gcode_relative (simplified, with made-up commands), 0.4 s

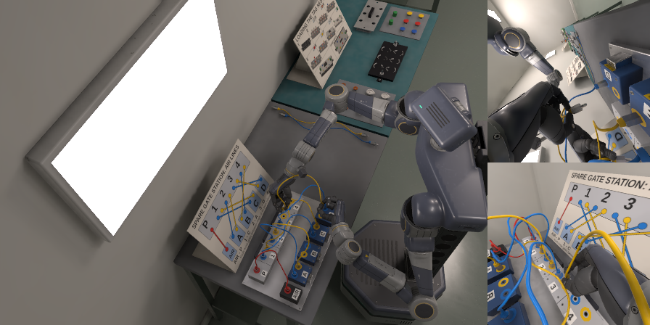R 538 104 109, -17 54 -82, 96 28 -2, 1, tips 14 35 124, 17 57 125, 7 45 63, -10 43 56, -22 41 51. L 395 83 149, 81 -56 -20, 55 83 -9, 0, tips 17 -36 107, 19 -54 108, 7 -45 63, -10 -43 55, -22 -42 51. Base. Camera 416 885 1633, 16 -53 -83, -98 -14 -11

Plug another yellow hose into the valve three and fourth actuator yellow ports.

T1 G91 G1 X0.0 Y0.0 Z0.0 A0.0 B0.0 C0.0 S0.1
T2 G91 G1 X0.0 Y-0.3 Z-7.5
